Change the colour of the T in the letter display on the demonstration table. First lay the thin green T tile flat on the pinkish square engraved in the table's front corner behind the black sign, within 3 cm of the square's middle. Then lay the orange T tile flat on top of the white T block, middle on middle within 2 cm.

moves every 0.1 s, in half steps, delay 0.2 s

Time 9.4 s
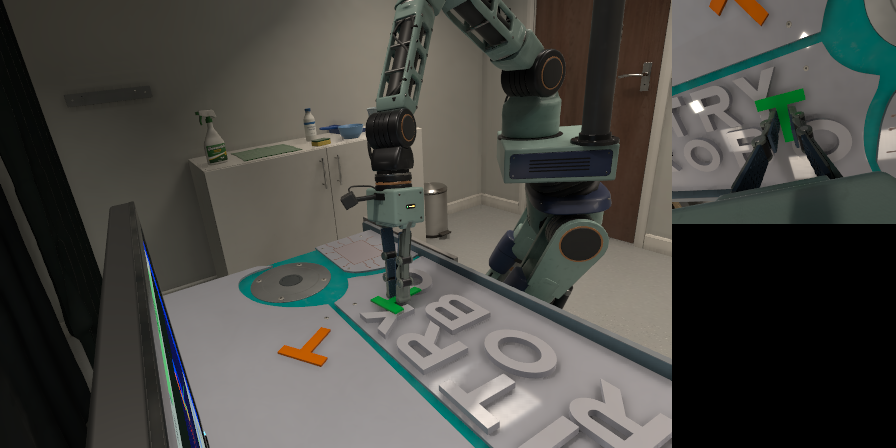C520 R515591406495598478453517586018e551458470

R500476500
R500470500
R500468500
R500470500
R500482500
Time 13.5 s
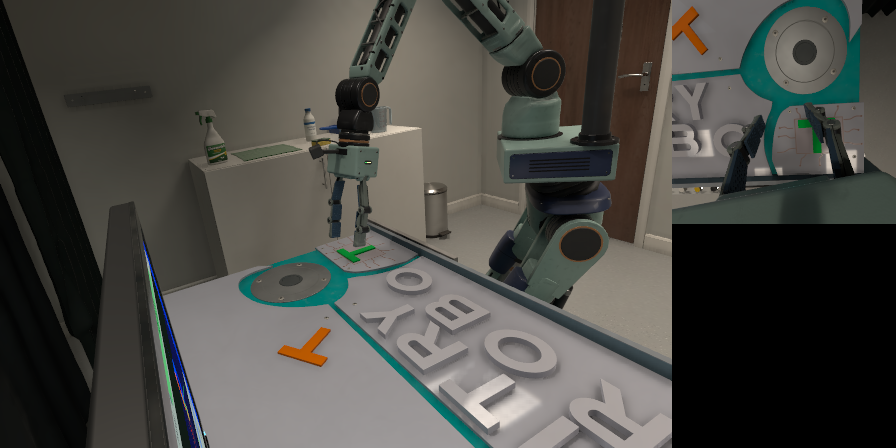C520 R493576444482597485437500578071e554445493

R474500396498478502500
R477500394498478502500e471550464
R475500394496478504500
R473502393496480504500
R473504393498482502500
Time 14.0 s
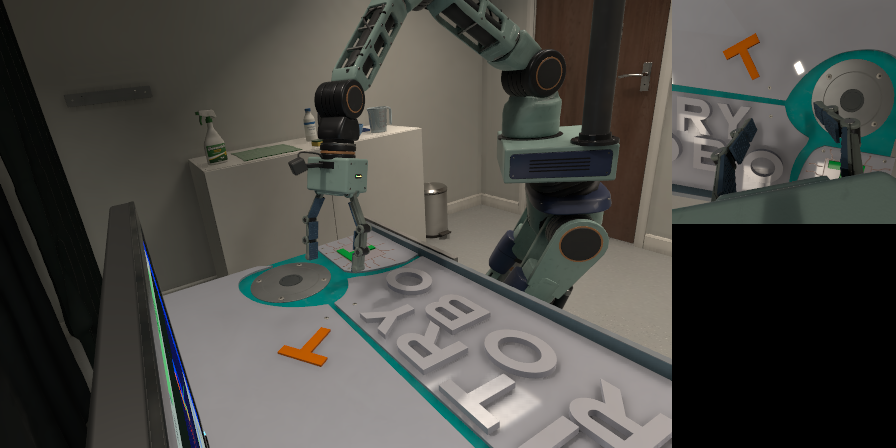C520 R487576411485597480421500561100e546458481

R474508398498484502500
R479518416498488502500
R483524438498492502500
R489518465
R495508486498498504500
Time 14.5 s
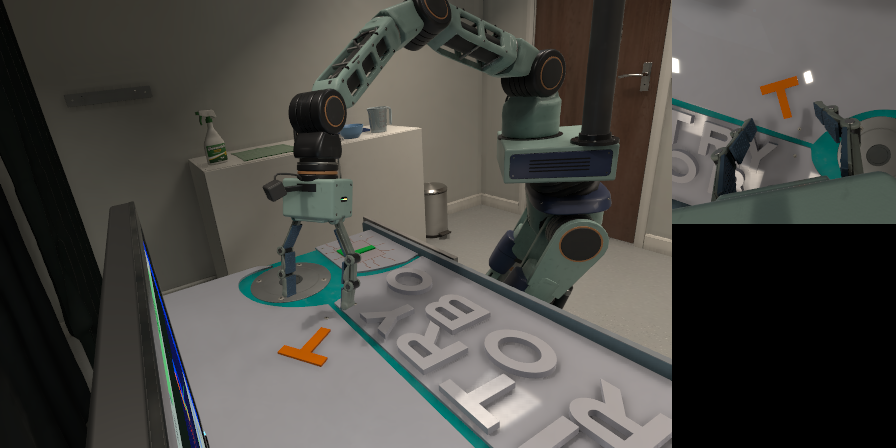C520 R481579385488597477413501549100e541477466

hold
R498500500
R498500500
hold
hold
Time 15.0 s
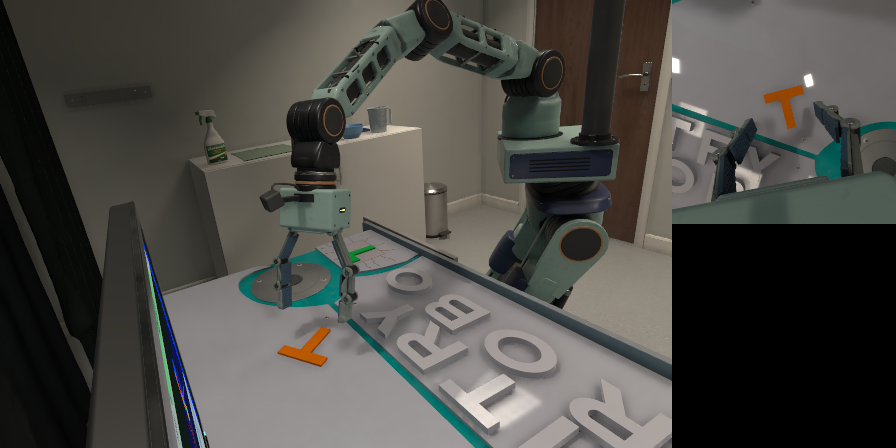C520 R479581382487596476412500547100e541482463

R496516498500500500460
R491532493500500500460
R491538491500500500460
R493536493500502500460
R494530496500502500462
R494524496
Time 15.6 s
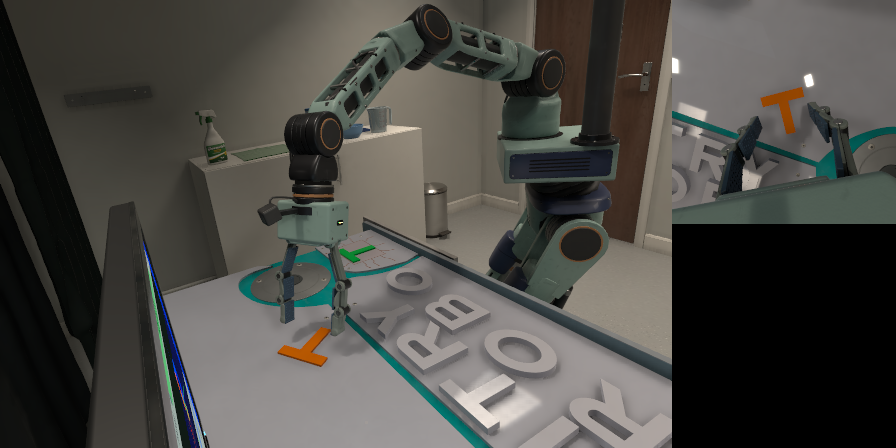C520 R478586381487596476412500547076e540487461

R496520496
R498514498
R500508500
hold
hold
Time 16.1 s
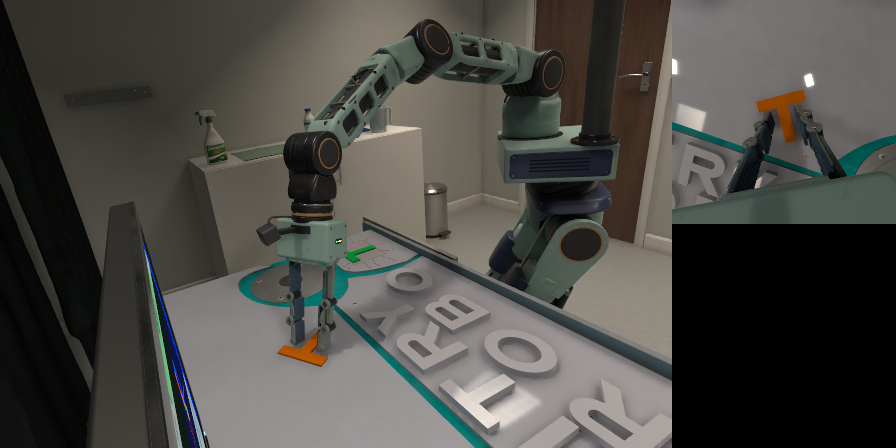C520 R477592380487596476412500548038e539493459

R500508500500498500490
R500508500500498500490
R500508500500500500490
R500508500500502500490
R500506500500500500490
R500506500500500500490
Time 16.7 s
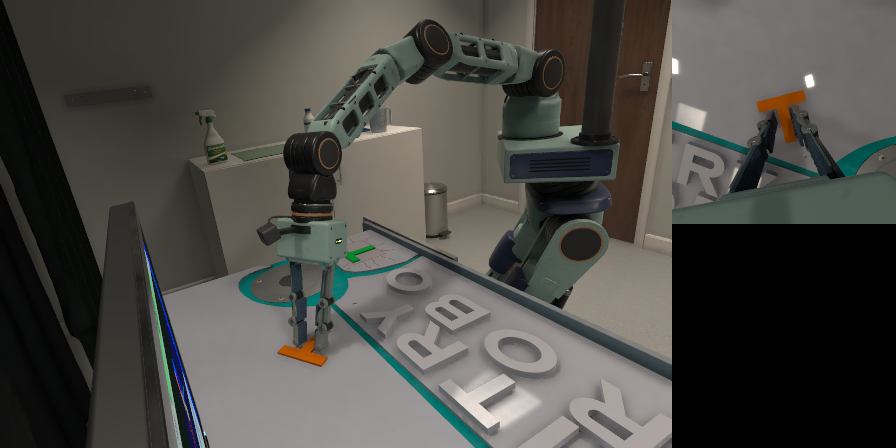C520 R477592380487596476412500548028e539493459

R500506500500500500491
R500506500500500500491
R500506500500500500491
hold
R500500500
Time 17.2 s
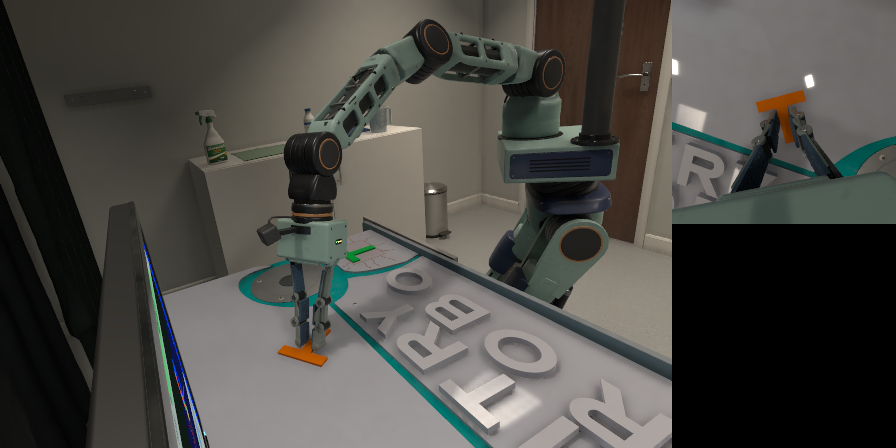C520 R477592380487596476412500548018e539493459

R500492500
R500480500
R500470500
R500468500
R500470500
R500478500
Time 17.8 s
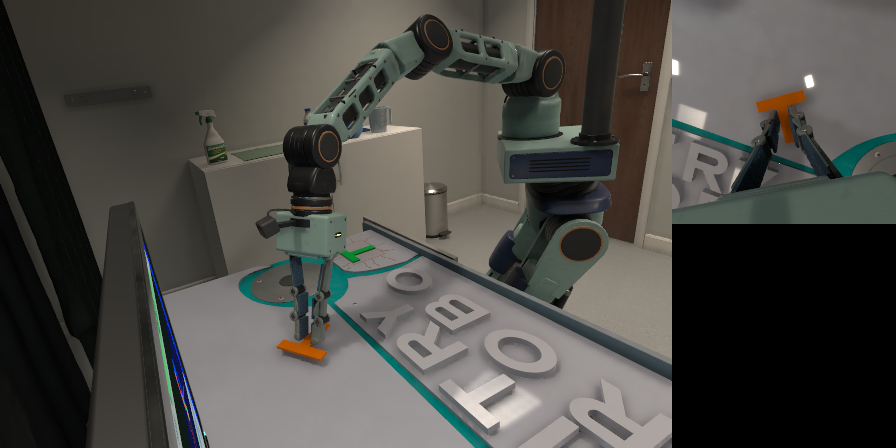C520 R477589380487596476412500548018e540490460

R500488500
hold
hold
hold
R523500484500506500500
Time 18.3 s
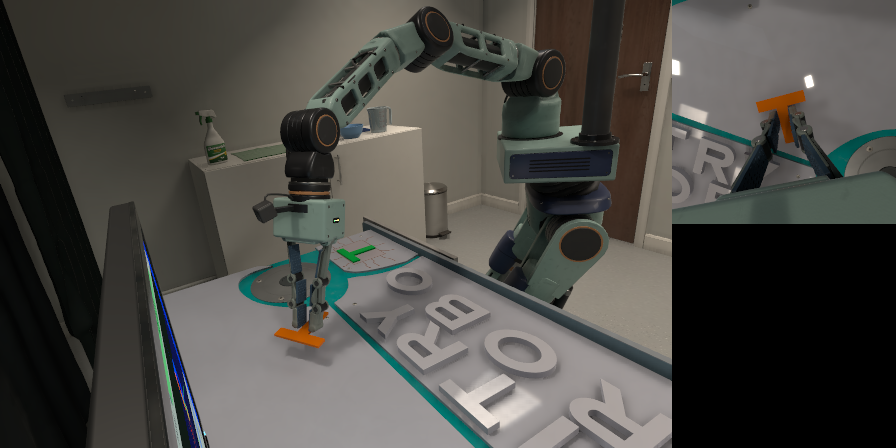C520 R477584380487596476412500548018e540488460

R551498468500512500500
R570496458502516500500
R578496452502520500500
R580496450500524500500
R582496449500526500500
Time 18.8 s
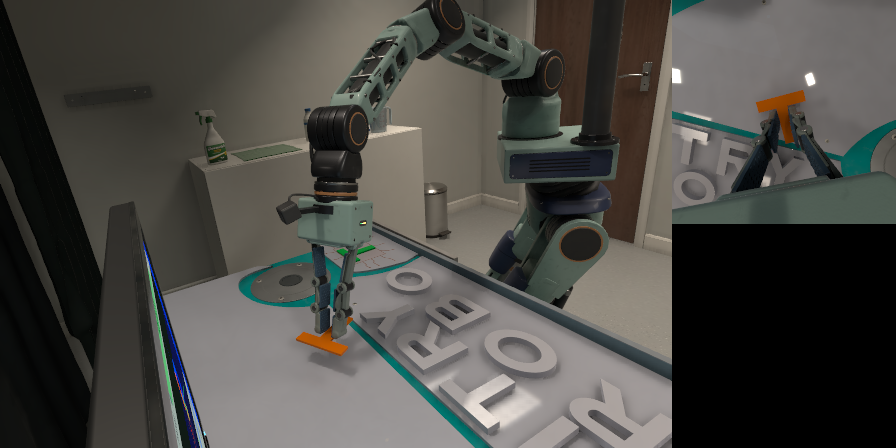C520 R488583373484596477417500556018e545483456

R582494449500526500500
R582494449500526500500
R582496449500526500500
R580498450500526500500
R578502450500524502500e550508458
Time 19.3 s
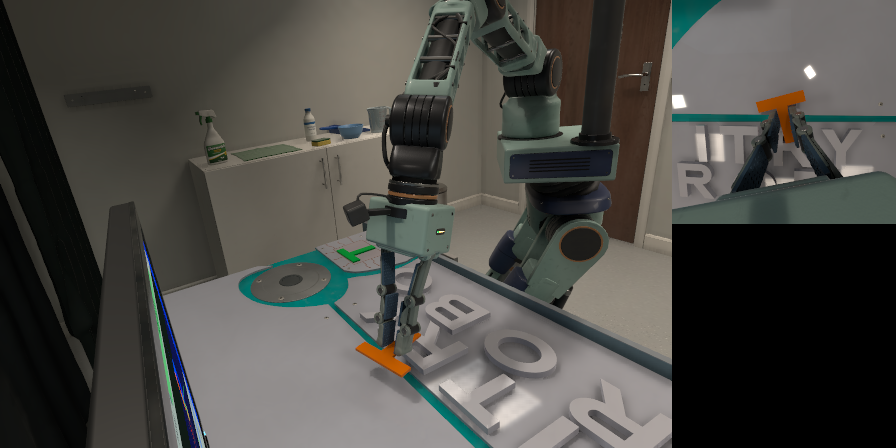C520 R511582359480596481433500575018e559476444

R574506452500520502500e547516460
R566516459500516500500
R553522468500512500500
R532528481500506500500
R513530491500502500500
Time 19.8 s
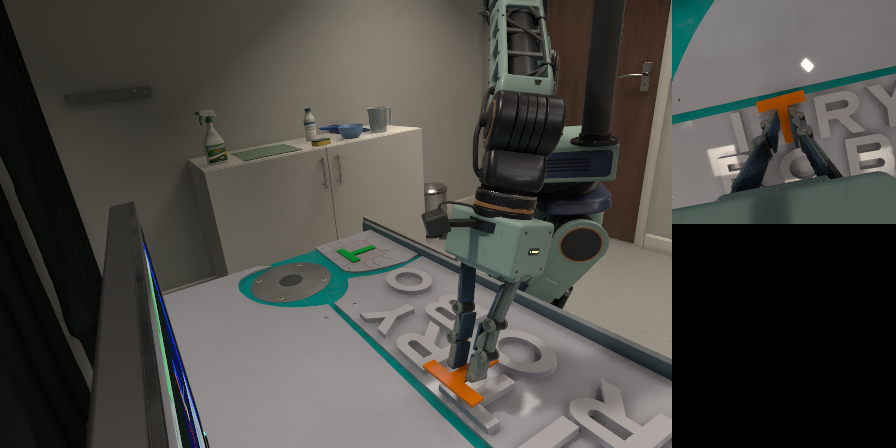C520 R532584347476596486449500586018e574479433

R502526496
R502516500
R500508500
R500508500
hold
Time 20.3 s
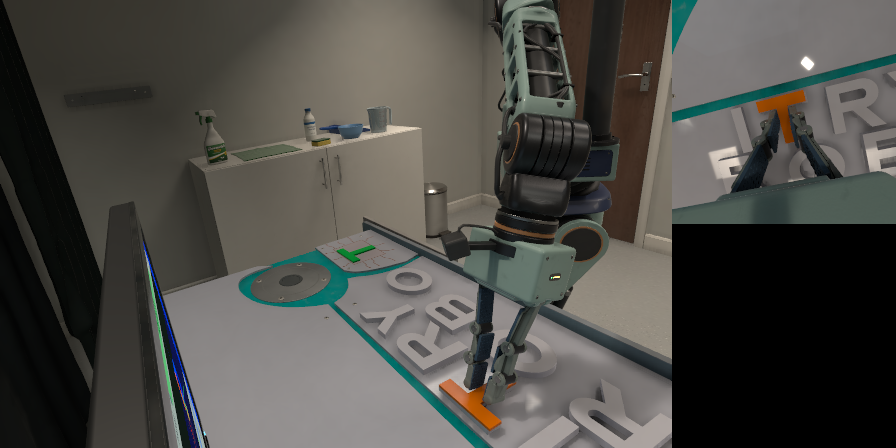C520 R535590345476596486451500587018e576483429

hold
R500508500500500500516
R500506500
R500502500
R500496502
R500476502
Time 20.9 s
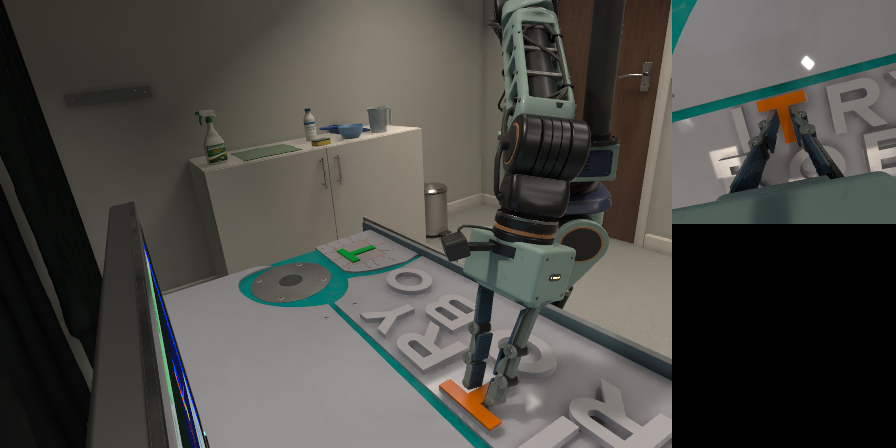C520 R535590345476596486451500587029e576484429

R502452504
R511430515
R520420528500500500540
R525422538500500500540
R529434542502502500540
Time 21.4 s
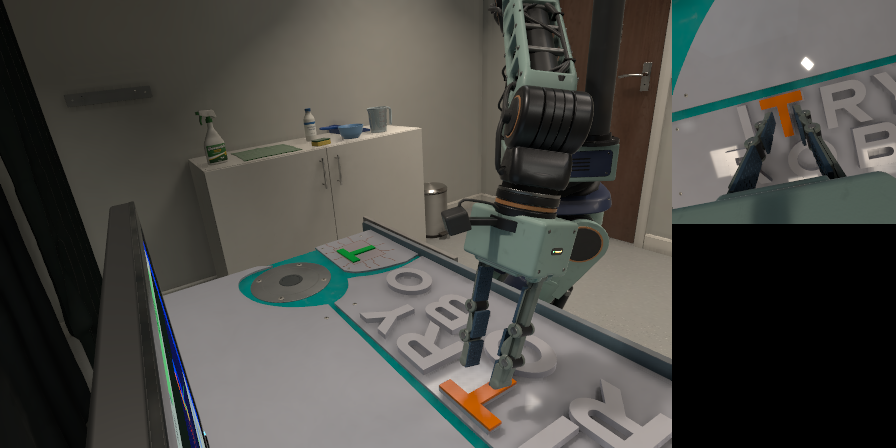C520 R536581347476596486451500587034e577476432

R525450536502502498540
R522462528502500498540
R511480517502500500540
R504494504502500500540
R500502500500500498539
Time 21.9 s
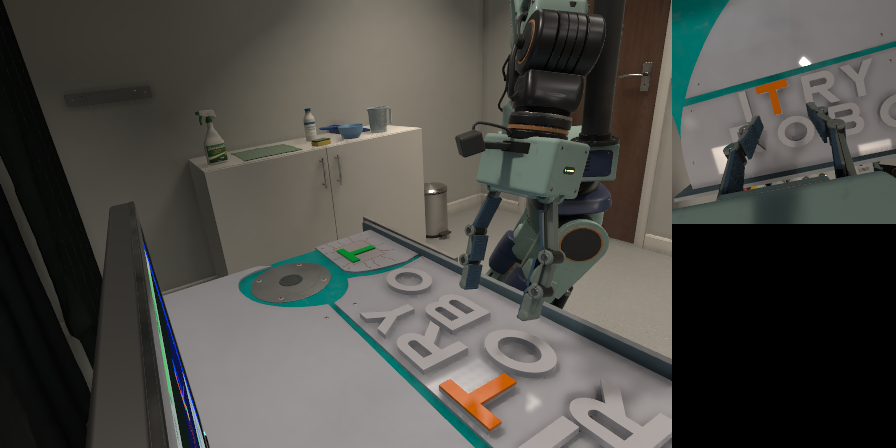C520 R542564356476596486451500587085e582458441

hold
R500500500500500500500
R500500500
hold
hold
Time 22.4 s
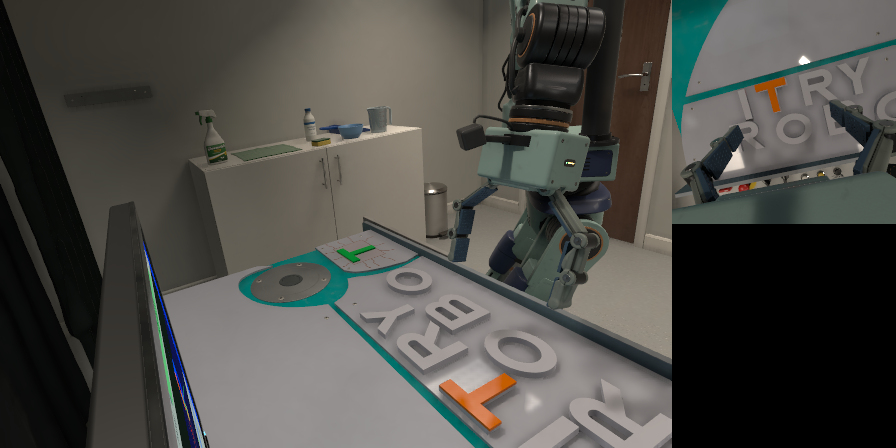C520 R543563357476596486451501587138e582457442

hold
hold
hold
hold
hold
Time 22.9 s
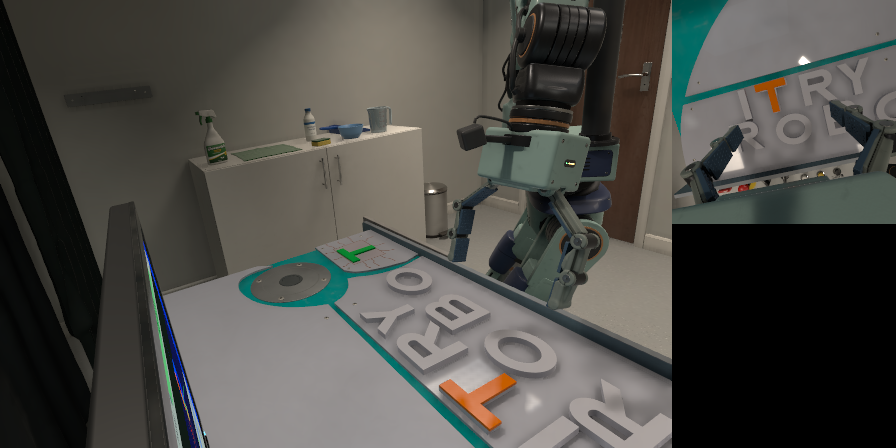C520 R543563357476596486451500587138e582457442

hold
hold
hold
hold
hold
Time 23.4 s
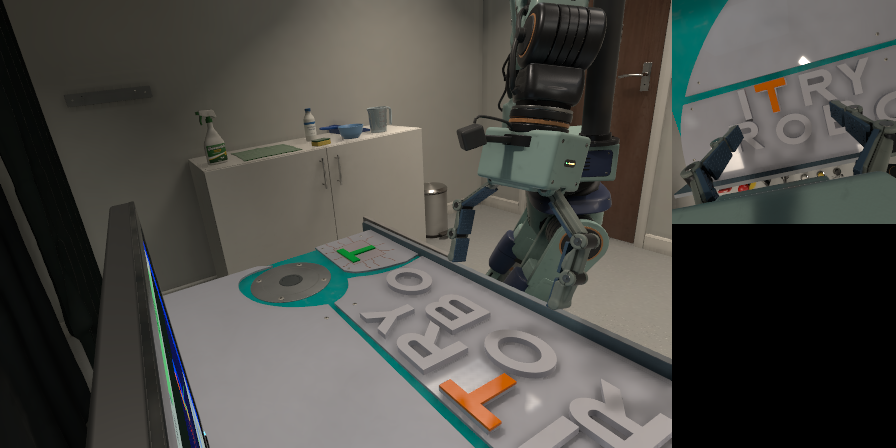C520 R543563357476596486451500587138e582457442

done
